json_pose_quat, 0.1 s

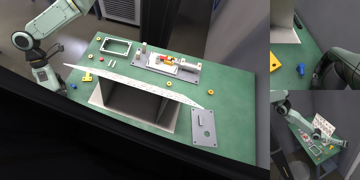R 643 -286 817, 2 2 -100, 82 57 3, 3, tips 22 39 128, 24 71 130, 8 52 87, -13 49 78. Base. Camera 756 136 1405, -37 -14 -92, -33 94 -1
{"arm": {"position": [0.643, -0.286, 0.817], "rotation": [0.006, 0.463, 0.886, 0.014], "gripper": 0.003, "thumb": [0.022, 0.039, 0.128], "index": [0.024, 0.071, 0.130], "middle": [0.008, 0.052, 0.087], "ring": [-0.013, 0.049, 0.078]}, "base": [0.000, 0.000, 0.000]}

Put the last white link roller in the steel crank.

{"arm": {"position": [0.643, -0.286, 0.820], "gripper": 0.000, "thumb": [0.023, 0.042, 0.127], "index": [0.025, 0.069, 0.129], "middle": [0.008, 0.052, 0.084], "ring": [-0.013, 0.049, 0.075]}}
